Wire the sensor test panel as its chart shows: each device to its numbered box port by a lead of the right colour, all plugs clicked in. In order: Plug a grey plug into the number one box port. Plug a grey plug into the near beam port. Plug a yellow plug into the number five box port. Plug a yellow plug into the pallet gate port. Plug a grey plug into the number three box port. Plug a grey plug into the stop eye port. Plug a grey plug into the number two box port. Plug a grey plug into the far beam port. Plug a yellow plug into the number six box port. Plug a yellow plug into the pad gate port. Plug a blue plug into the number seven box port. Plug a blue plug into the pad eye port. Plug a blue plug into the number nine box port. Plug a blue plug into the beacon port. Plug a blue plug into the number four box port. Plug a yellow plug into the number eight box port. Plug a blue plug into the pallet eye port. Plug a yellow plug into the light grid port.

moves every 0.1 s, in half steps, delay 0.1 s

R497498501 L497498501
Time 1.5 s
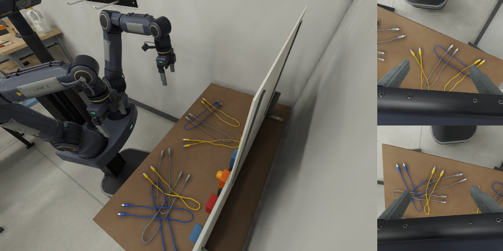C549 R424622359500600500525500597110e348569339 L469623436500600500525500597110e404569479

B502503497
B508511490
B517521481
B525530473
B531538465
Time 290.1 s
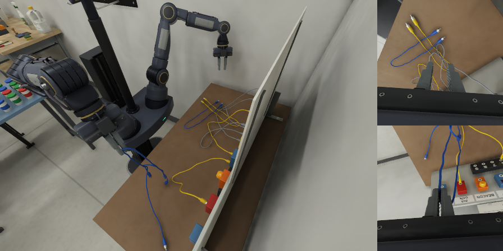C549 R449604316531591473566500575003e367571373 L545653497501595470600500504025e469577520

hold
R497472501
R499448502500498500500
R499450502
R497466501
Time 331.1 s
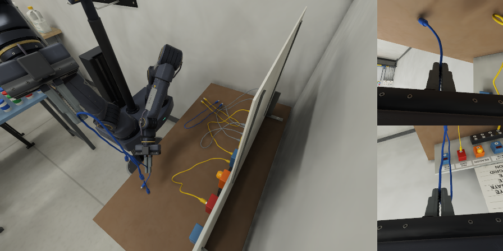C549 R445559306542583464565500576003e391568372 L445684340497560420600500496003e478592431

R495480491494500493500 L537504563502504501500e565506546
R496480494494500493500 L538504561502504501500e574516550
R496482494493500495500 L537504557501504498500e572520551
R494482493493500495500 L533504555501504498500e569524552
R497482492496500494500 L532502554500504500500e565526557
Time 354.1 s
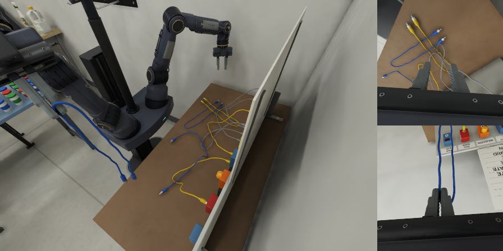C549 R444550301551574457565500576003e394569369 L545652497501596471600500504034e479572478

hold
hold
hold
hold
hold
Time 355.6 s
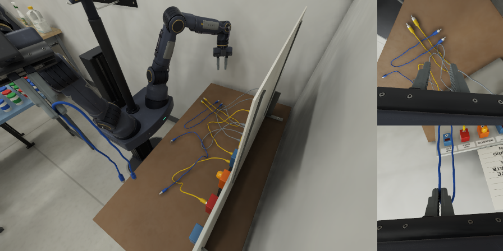C549 R444550301551574457565500576003e394569369 L545652497501596471600500504034e479572478

R493514497501498503500
R489530491503494503500
R482546486504490506500
R477562482507486509500
R472578478509484510500
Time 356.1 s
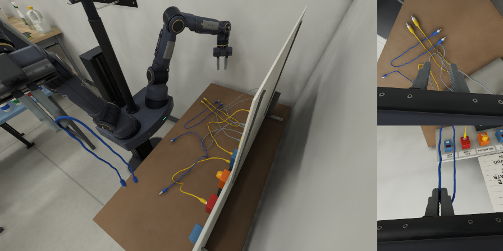C549 R441560298550578463559500581003e387568370 L545652497501596471600500504034e479572478

R468590472508482512500
R465596470507480514500
R465596470508480516500
R465596470508480516500
R464600468506478516500
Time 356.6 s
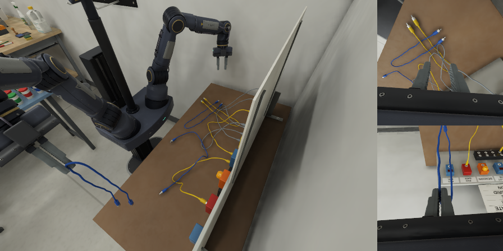C549 R432587289545587479543500590003e384569369 L545652497501596471600500504034e479572478

R463598469506478516500
R465596470506480516500
R468594472505482515500
R472586478503484514500
R481570494501490509500
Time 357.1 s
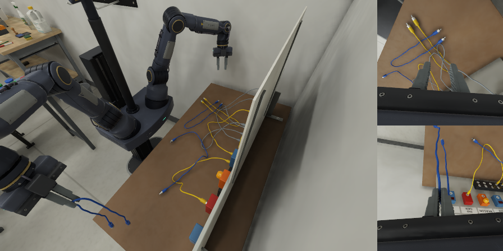C549 R423615281534594492525500597003e390571362 L545652497501596471600500504034e479572478

R492554508
R501532520
R503518523
R504510521
R504506521
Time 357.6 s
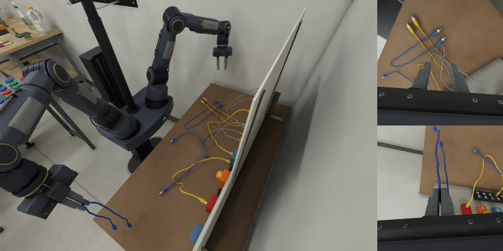C549 R424623285534594491524500597003e386570366 L545652497501596471600500504034e479572478

R503506523
R503508523
R504508528
R505508535
R508508542
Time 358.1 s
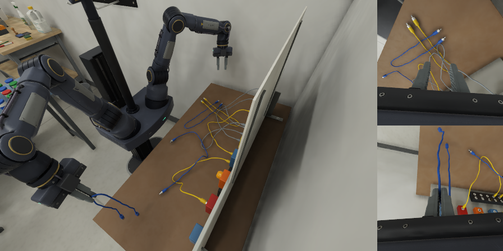C549 R426625292534594491524500597003e379569371 L545652497501596471600500504034e479572478

R511508548
R509506551502498501500
R509506551
R510508554500500500500
R511510557
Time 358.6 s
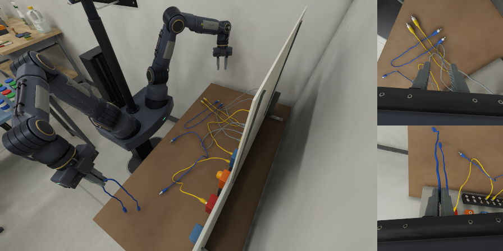C549 R429628307533594492524500597003e368569377 L545652497501596471600500504034e479572478

R512514559e455512514
R514520564
R514524571502500501500
R514530575
R515536578
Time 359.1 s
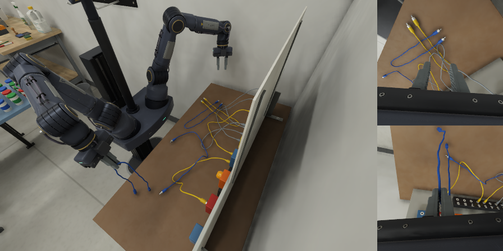C549 R433634323533594492524500597003e356573381 L545652497501596471600500504034e479572478

R515542578501500503500
R517552579
R518562577502498505500
R516570576502498505500
R517576579502500505500
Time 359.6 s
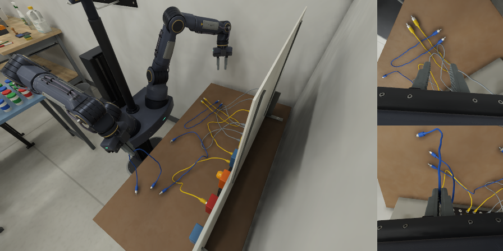C549 R439652347529595493524500597003e354574382 L545652497501596471600500504034e479572478

R515576573502500505500
R512582570502500505500
R513586564502500505500
R512590559501500507500
R510590554501500507500
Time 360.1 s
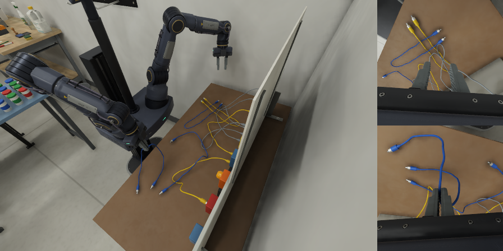C549 R443674363523597494524501597003e367570376 L545652497501596471600500504034e479572478

R510592550502500505500
R510598543504500506500
R507596535503500508500e656506478
R504590532501500507500e660514506
R503576525500500504500e655518545
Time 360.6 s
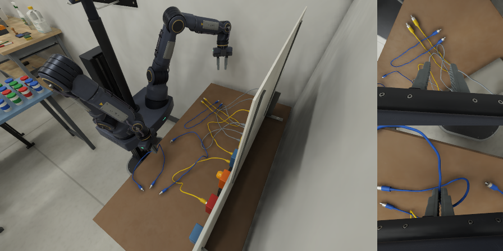C549 R446700374517598496523500597003e406570369 L545652497501596471600500504034e479572478

R499560519503500503500
R497546512501500503500
R500534506501502503500
R501524503499500502500e564530570
R501514498e537520541
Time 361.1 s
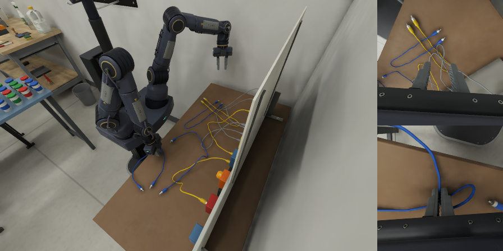C549 R446712377514599497524500597003e436577393 L545652497501596471600500504034e479572478

Re513508516
hold
hold
hold
R496500498
R495500496
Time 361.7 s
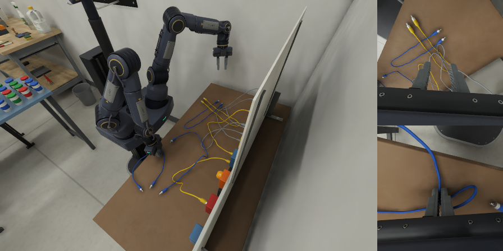C549 R447713377514599497523500597003e438578395 L545652497501596471600500504034e479572478

hold
hold
R498500499
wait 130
R498500499500500500522
hold
hold
hold
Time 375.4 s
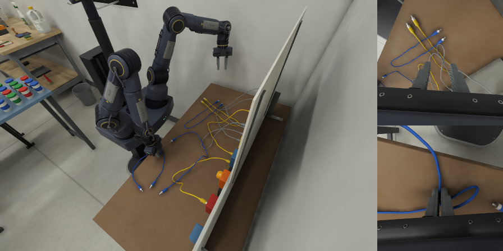C549 R446713377513599497523500597003e438578394 L545652497501596471600500504034e479572478

hold
hold
R497498501
R497490503
R494480504502500501500e446474428
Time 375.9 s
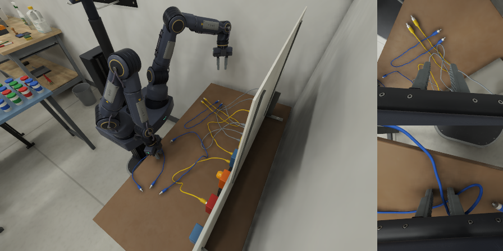C549 R446713377513599497523500597025e436577393 L545653497501596471600500504034e479572478

R496472500500502500500e410472372
R503460493499502497500
R503452493499504497500
R497450497
R500458494499510497500
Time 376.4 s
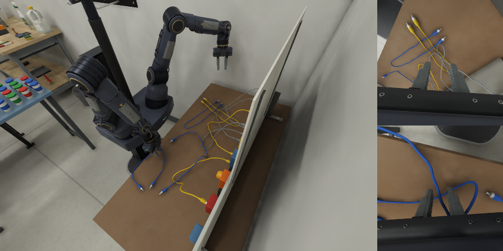C549 R446702376514599496526500597025e408571367 L545652497501596471600500504034e479572478

R505474483498524495500
R509484473497534492500
R510490472497536492500
R510492472497534492500
R508494471497536492500
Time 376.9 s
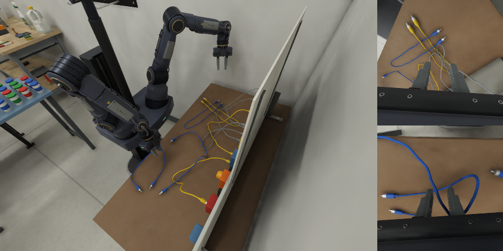C549 R449696369518598489552500585025e403569370 L545652497501596471600500504034e479572478

R506492470495536491500
R508492471494536493500
R508492471494536493500
R507492468492536494500
R506492470492534494500
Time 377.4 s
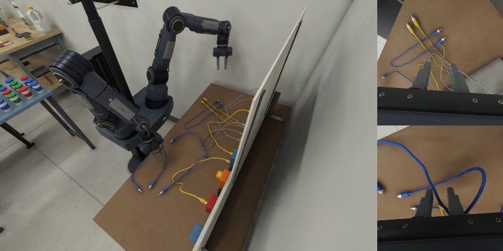C549 R451695362519596478576500565025e405569373 L545652497501596471600500504034e479572478

R505492472493534495500
R506492470493536495500
R506492470491536496500
R504492469491536496500
R503492471493536497500
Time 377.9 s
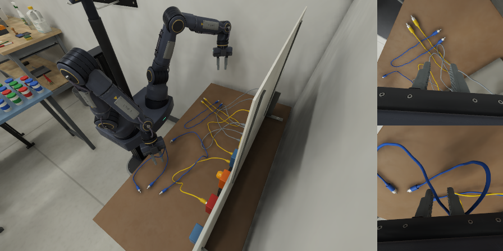C549 R453693353512593465595500533025e410569376 L545652497501596471600500504034e479572478

R503492471493536497500e521506502
R503492471492534499500e523506503
R503492471490534498500e526506504
R503492473490536498500e528508505
R503492471491536501500e530510506
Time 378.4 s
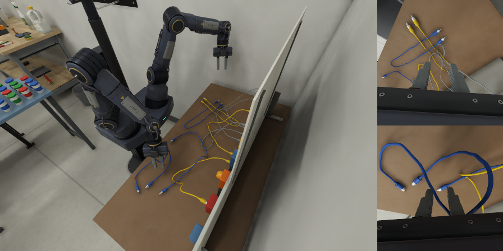C549 R455691345500589455600499498025e416570377 L545652497501596471600500504034e479572478

R503492471493534501500
R503492473491534501500
R501492472491536501500
R501492472492536503500
R501492472492536503500
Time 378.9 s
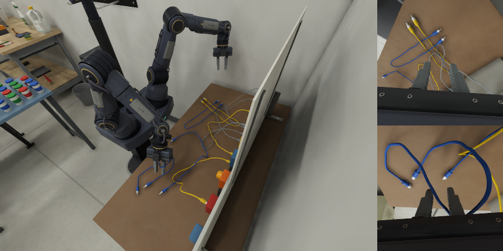C549 R456689338484586451595500469025e425573378 L545652497501596471600500504034e479572478

R502492475492536503500
R502492475492536503500
R502492475491534505500
R500492474491536505500
R501496477494534504500
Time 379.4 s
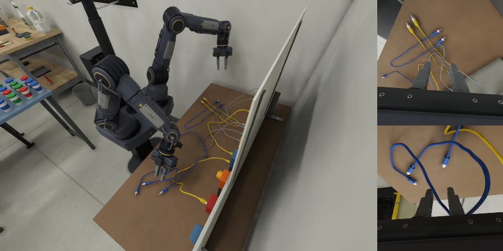C549 R457687331464581454579500438025e434579378 L545652497501596471600500504034e479572478

R501502477494534504500
R499522480496528505500
R499548487497518503500
R499558493497510501500
R499552497
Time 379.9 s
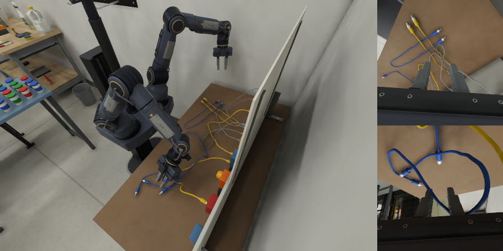C549 R457695325450577462560499420025e445589374 L545652497501596471600500504034e479572478

R500532500500500500500
hold
hold
R498500499
R498500499
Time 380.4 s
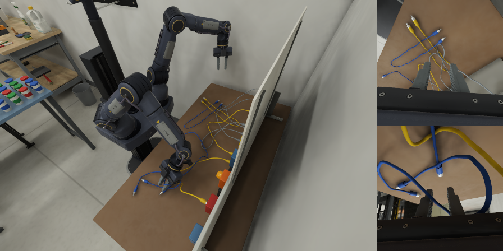C549 R457700325449577462560499420025e448591374 L545652497501596471600500504034e479572479

hold
hold
hold
hold
hold
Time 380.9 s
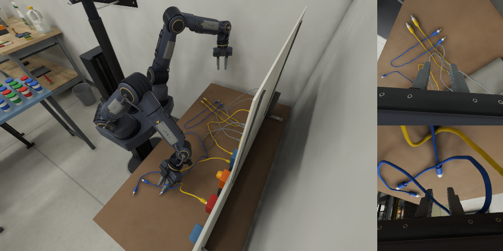C549 R457700325450577462560499420025e448591374 L545652497501596471600500504034e479572479

hold
hold
hold
hold
hold
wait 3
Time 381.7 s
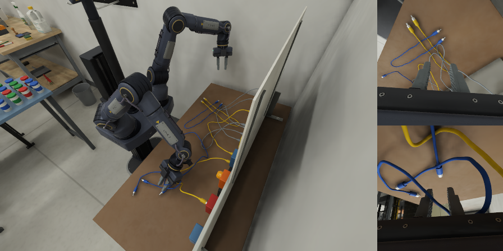C549 R457700325450577462560499420025e448591374 L545652497501596471600500504034e479572479

hold
hold
hold
hold
hold
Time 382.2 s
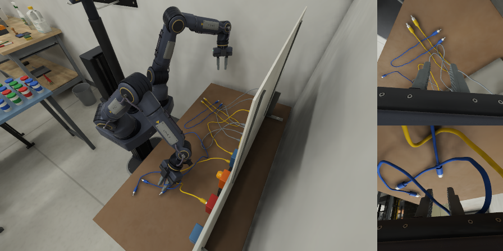C549 R457700325450577462560499420025e448591374 L545652497501596471600500504034e479572479

hold
hold
hold
hold
hold
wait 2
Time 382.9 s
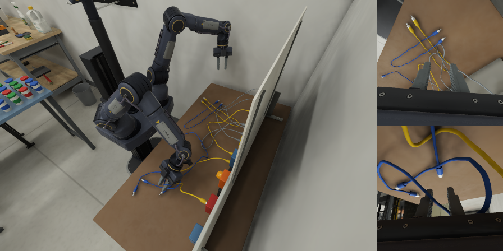C549 R457700325450577462560499420025e448591374 L545652497501596471600500504034e479572479

hold
hold
R498502499
R496516498500496500500
R497532497499494502500
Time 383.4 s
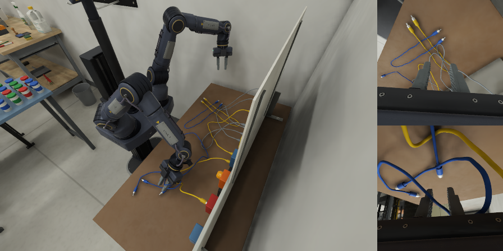C549 R457701325450577461561499421025e449592374 L545652497501596471600500504034e479572479

R497540497498494504500
R497540497499496502500e521528491
R496532498
R498520499
R497512501
